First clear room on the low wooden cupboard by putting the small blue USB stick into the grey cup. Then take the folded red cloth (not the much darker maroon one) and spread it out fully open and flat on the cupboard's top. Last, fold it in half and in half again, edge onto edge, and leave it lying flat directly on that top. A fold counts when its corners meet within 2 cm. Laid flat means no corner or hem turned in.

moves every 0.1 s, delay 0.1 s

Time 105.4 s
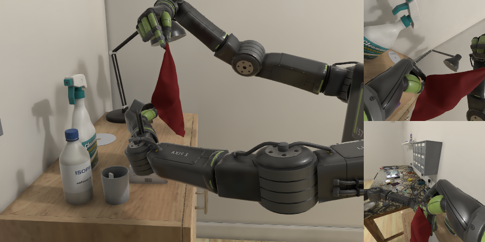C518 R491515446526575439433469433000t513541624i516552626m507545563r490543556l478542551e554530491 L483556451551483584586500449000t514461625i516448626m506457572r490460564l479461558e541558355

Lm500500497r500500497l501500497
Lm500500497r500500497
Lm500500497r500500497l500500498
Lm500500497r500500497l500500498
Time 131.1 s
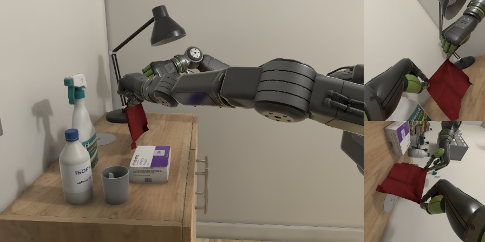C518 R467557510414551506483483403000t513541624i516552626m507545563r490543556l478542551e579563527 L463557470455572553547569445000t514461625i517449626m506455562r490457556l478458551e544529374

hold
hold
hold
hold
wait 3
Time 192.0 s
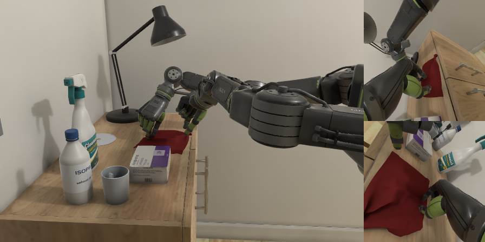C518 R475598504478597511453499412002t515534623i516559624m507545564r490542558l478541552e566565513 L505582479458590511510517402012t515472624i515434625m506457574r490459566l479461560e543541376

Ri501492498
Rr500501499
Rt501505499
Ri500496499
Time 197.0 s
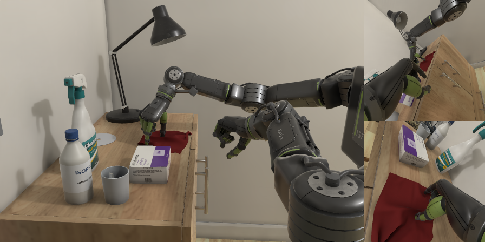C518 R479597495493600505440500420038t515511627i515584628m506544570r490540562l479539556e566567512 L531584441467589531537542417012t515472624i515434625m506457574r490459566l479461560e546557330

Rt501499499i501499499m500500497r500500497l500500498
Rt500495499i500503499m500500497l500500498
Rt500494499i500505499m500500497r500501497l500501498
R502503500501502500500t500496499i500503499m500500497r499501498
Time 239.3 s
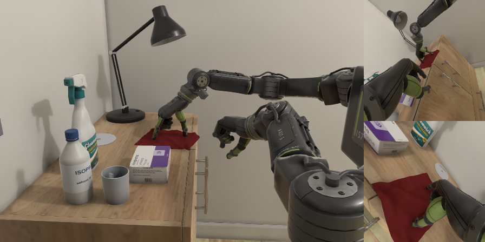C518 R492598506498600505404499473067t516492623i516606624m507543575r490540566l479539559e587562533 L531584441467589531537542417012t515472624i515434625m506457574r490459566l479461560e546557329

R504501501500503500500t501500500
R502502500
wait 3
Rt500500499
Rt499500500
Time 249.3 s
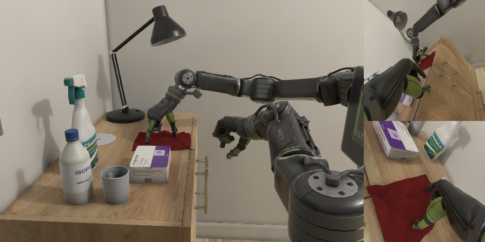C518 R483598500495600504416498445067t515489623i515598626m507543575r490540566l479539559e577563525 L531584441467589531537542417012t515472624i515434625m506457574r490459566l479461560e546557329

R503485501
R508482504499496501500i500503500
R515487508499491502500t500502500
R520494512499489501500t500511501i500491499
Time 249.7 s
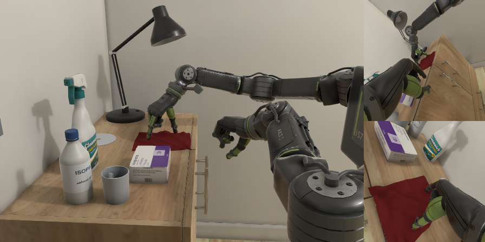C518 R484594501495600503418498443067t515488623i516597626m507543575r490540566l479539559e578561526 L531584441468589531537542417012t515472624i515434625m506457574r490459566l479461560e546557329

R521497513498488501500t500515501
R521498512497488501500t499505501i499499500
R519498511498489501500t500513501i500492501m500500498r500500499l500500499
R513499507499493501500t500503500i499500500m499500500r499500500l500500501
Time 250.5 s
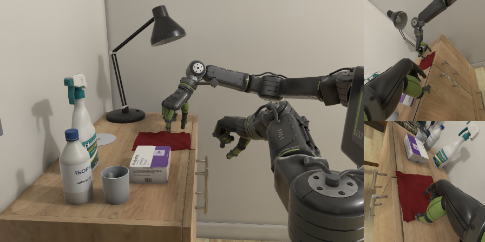C518 R496592509492600498433493426032t515513625i516578626m506544572r490540565l479539558e587562533 L531584441467589531537542417012t515472624i515434625m506457574r490459566l479461560e546557329

Ri499514500r500500502
hold
Rt500499500
R503501497501498499500
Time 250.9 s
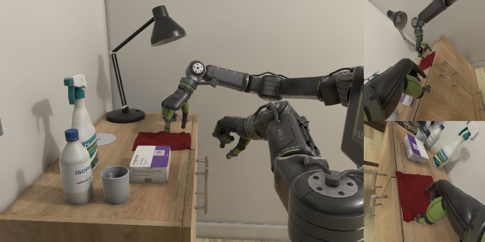C518 R496592509492600498433493426046t515505624i515588625m506543574r490540566l479539559e586562533 L531584441467589531537542417012t515472624i515434625m506457574r490459566l479461560e546557329

R509504493503494497500
R511508491504493496500
R508512494503496497500
R505511497501498499500
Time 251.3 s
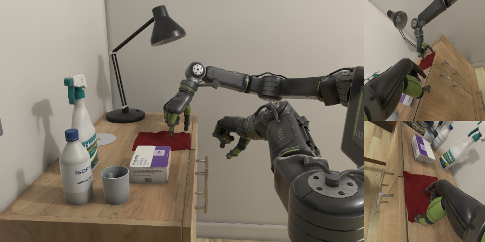C518 R499595507496600502439499421046t515505624i515588625m506543574r490540566l479539559e586563532 L531584441467589531537542417012t515472624i515434625m506457574r490459566l479461560e546557329

R503505499
R501500499
hold
hold
Rt500498500i500502500
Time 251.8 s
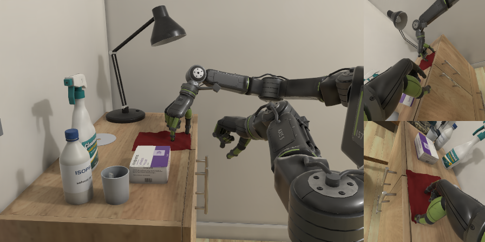C518 R500598506496600502440499420047t515504624i515590625m506543574r490540566l479539559e587564532 L531584441467589531537542417012t515472624i515434625m506457574r490459566l479461560e546557329

Ri500503500
R501501499t500497500
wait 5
R501501500t500495500i500505500
R501501501t500494500i500506500
R502501502t500492500i500508500
R503501502t500493499i500506499
Rt500491499i500508499
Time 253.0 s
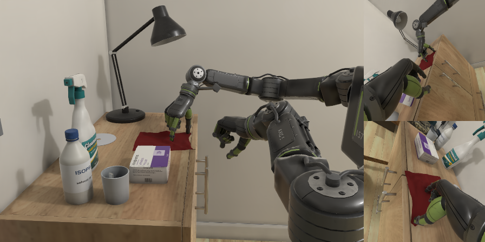C518 R500598507496600502440499420056t515499624i515596626m506543574r490540566l479539559e587564533 L531584441467589531537542417012t515472624i515434625m506457574r490459566l479461560e546557329

R502501501
R502501502501499500500t501491498i500507498
R503500502
R503501502t502492497i501506498
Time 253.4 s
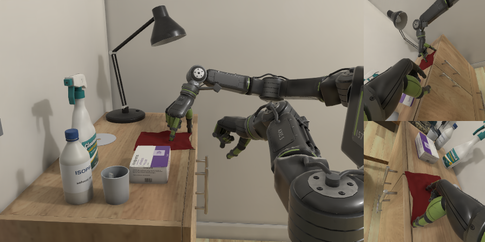C518 R501598508496600503440500420066t514492624i515602625m506543574r490540566l479539559e587564533 L531584441467589531537542417012t515472624i515434625m506457574r490459566l479461560e546557329

Rt501498499i501504498
R502500501t500500501i501504498
R502500501t499502501i501502499
R502499501t499502501i500499500
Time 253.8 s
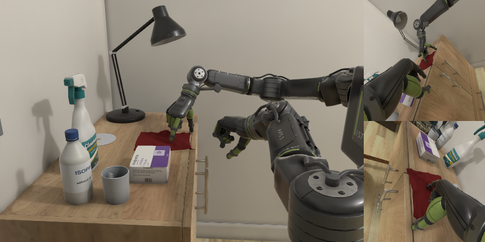C518 R501599508496600503440500420075t516486622i515609622m506543574r490540566l479539559e588564533 L531584441467589531537542417012t515472624i515434625m506457574r490459566l479461560e546557329

Ri500495502
Rt499502501i500493503
Ri500492503
Ri500490503
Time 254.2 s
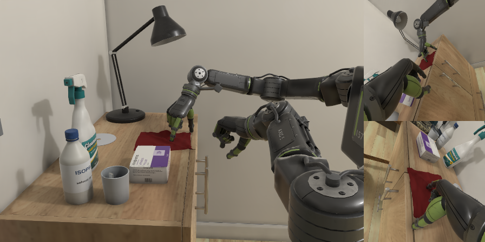C518 R502598509496600503440500420073t515488623i516607623m506543574r490540566l479539559e589564533 L531584441467589531537542417012t515472624i515434625m506457574r490459566l479461560e546557329

Rt500501500i500490503
Ri500491502
Rt500499500i500492502
hold
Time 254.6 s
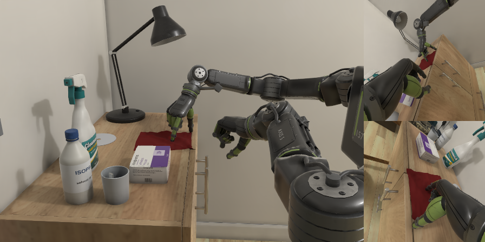C518 R502598509495600502440499420067t515489623i515600625m506543574r490540566l479539559e589564533 L531584441467589531537542417012t515472624i515434625m506457574r490459566l479461560e546557329

Rt500499500i501494501
Ri501494501
hold
hold
hold
Ri501495501
hold
hold
hold
hold
Ri501495501
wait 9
Ri500495501
hold
hold
hold
hold
R499493499
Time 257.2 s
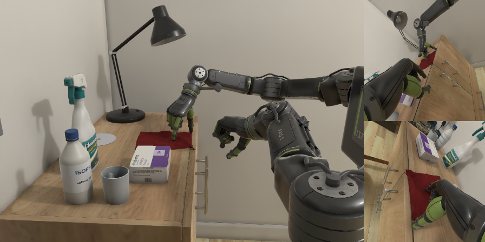C518 R502598509495600502440499420067t515488623i515596626m506543574r490540566l479539559e589564534 L531584441467589531537542417012t515472624i515434625m506457574r490459566l479461560e546557329

R495484497
R483484491500503500500i500503500
R473491486500506500500i500512498
R469496484500506500500i500512497
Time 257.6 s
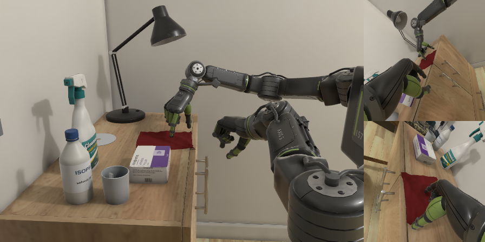C518 R498594507496600502439499421065t515488623i516593627m506543574r490540566l479539559e585562531 L531584441467589531537542417012t515472624i515434625m506457574r490459566l479461560e546557329

R468498484500506501500i500508498
R471501485501506501500i500504499
R476505488501505501500
R487510492
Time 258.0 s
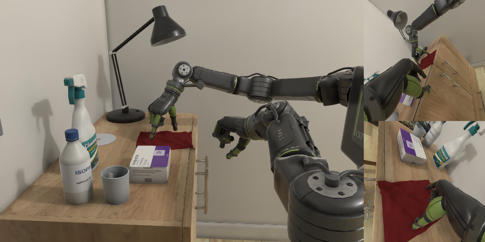C518 R484594501496600502432499427071t515488623i515605624m506543574r490540566l479539559e573562522 L531584441467589531537542417012t515472624i515434625m506457574r490459566l479461560e546557329

R496512497
R500508499
R501502499
hold
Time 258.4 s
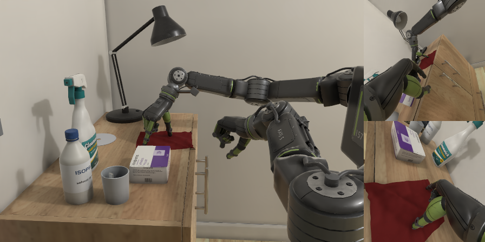C518 R481598499496600503430499428071t515488623i515605624m506543574r490540566l479539559e571563519 L531584441467589531537542417012t515472624i515434625m506457574r490459566l479461560e546557329

hold
Rt501500500
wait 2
Ri500502499
R501500499
R501501499
Rt501501500i499503499
hold
R499501500
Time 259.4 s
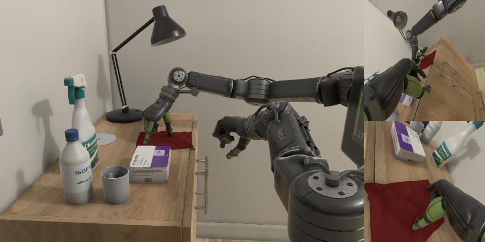C518 R481598499496600503430499428072t515487623i515604624m506543574r490540566l479539559e571563519 L531584441467589531537542417012t515472624i515434625m506457574r490459566l479461560e546557329

R496500500499501500500i500502499
R494500500t501502501
R493501500500502501500i501500500
R493501500t500503501i501501500
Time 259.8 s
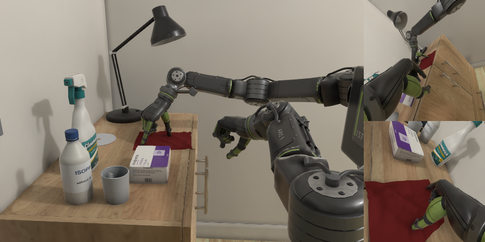C518 R479598499496600503430499429073t516486622i515605624m506543574r490540566l479539559e569563518 L531584441467589531537542417012t515472624i515434625m506457574r490459566l479461560e546557329

R493500501500501500500t499505501
R493501501500501500500
R494501500t499505501
Rt499505501i499500500
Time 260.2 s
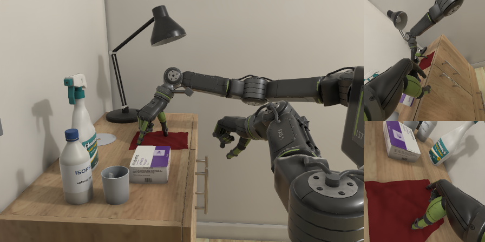C518 R476598499496600503428499430072t516487623i516606624m506543574r490540566l479539559e566561515 L531584441467589531537542417012t515472624i515434625m506457574r490459566l479461560e546557329

hold
Rt499503500
hold
hold
hold
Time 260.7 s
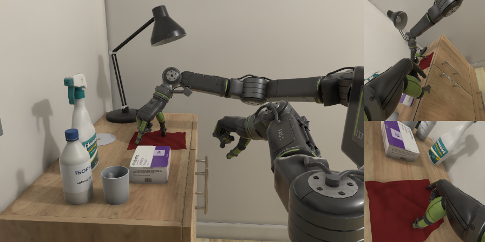C518 R475598500496600503428500431069t515491623i515606623m506543574r490540566l479539559e566561514 L531584441467589531537542417012t515472624i515434625m506457574r490459566l479461560e546557329

hold
hold
Ri501499500
hold
Rt501501500
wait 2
Rt501501501
hold
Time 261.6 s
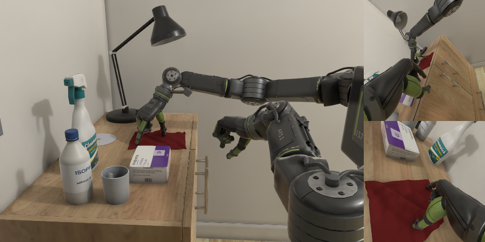C518 R475598500496600503428499430069t515491622i516606623m506543574r490540566l479539559e566561514 L531584441467589531537542417012t515472624i515434625m506457574r490459566l479461560e546557329

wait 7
Rt502501500
hold
hold
hold
hold
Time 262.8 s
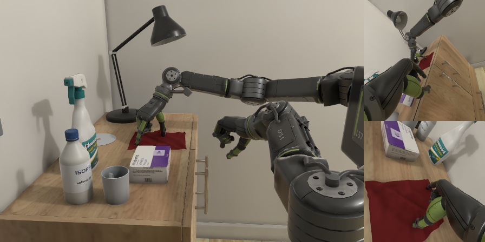C518 R475598500496600503428500430068t515491623i516605623m506543574r490540566l479539559e566561514 L531584441467589531537542417012t515472624i515434625m506457574r490459566l479461560e546557329

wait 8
R503491499
R507482498i499500500
R517484496t500498500
R528493494499498501500t499497500
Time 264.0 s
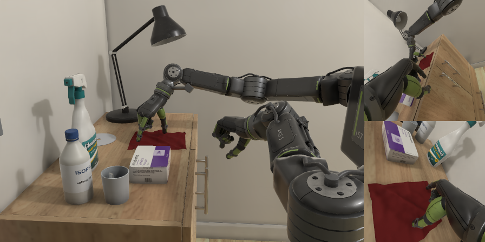C518 R477594499496600503428499430068t517492623i515606623m506543574r490540566l479539559e567560515 L531584441468589531537542417012t515472624i515434625m506457574r490459566l479461560e546557329

R529499494t498497500
R524500495499498500500t499498500
R514500496
hold
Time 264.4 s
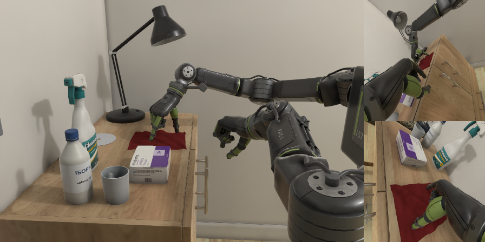C518 R488594497495600502430498429072t515488623i515606623m506543574r490540566l479539559e576564525 L531584441467589531537542417012t515472624i515434625m506457574r490459566l479461560e546557329

hold
hold
hold
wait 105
R495501500501500500500
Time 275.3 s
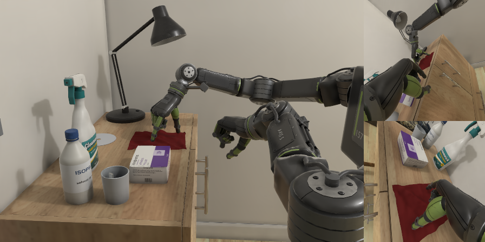C518 R488594497495600502430498428072t515488623i515606623m506543574r490540566l479539559e577564525 L531584441467589531537542417012t515472624i515434625m506457574r490459566l479461560e546557329

R490504501
R490507501
R494508500501500500500
R498505500
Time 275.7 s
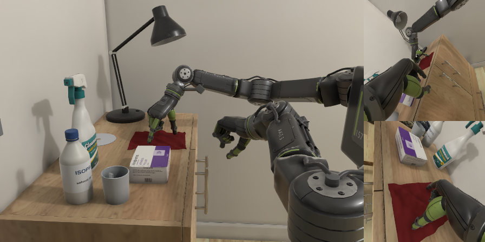C518 R485596498496600502430499428072t515488623i515606623m506543574r490540566l479539559e574564523 L531584441467589531537542417012t515472624i515434625m506457574r490459566l479461560e546557329

hold
R501499499
hold
hold
hold
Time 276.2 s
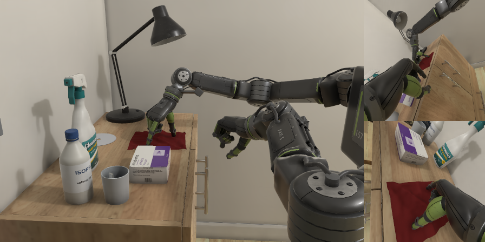C518 R484598498496600503430499428072t515488623i515606623m506543574r490540566l479539559e574565522 L531584441467589531537542417012t515472624i515434625m506457574r490459566l479461560e546557329

R501499499
R501500499
R501501499
R501501500
hold
R501502499
R504502499
R508501499500501500500
R510501498500502500500i501500500
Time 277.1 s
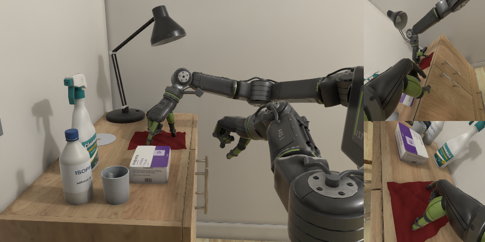C518 R484598498496600504430500428073t514487623i515606623m506543574r490540566l479539559e574565522 L531584441467589531537542417012t515472624i515434625m506457574r490459566l479461560e546557329

R511501498499502500500t502501501
R512501498499502500500
R512501498500502500500t502502501i501499501
R512501497500502500500t502502501
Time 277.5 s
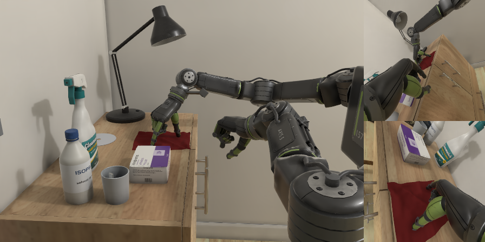C518 R488598497496600504428499431073t514487622i515606623m506543574r490540566l479539559e578566526 L531584441467589531537542417012t515472624i515434625m506457574r490459566l479461560e546557329

R512502498499502500500i500498500
R512502498499502500500
R511502498500502500500t503502501i500498500
R510502498500502500500i500498501
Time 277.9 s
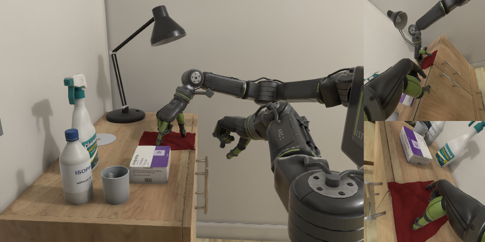C518 R493598497495600504426499433071t514488623i515604623m506543574r490540566l479539559e582567529 L531584441467589531537542417012t515472624i515434625m506457574r490459566l479461560e546557329

R508501498t504502501i500496502
R505501498499501500500i500495502
Ri500494502
R502502499
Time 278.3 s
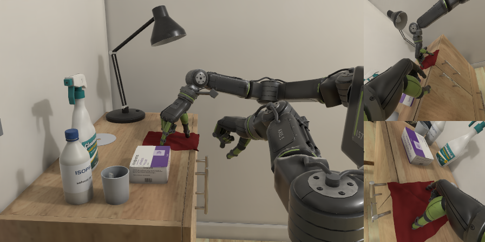C518 R496598496495600504425499434070t515488623i515603625m506543574r490540566l479539559e585567530 L531584441467589531537542417012t515472624i515434625m506457574r490459566l479461560e546557329

Ri500495501
Ri501496501
hold
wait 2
Rt501501500
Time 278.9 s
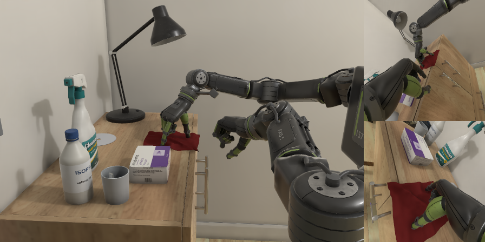C518 R496598496495600503425498434069t516488623i515600625m506543574r490540566l479539559e585567531 L531584441467589531537542417012t515472624i515434625m506457574r490459566l479461560e546557329

hold
hold
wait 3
Rt500502501
hold
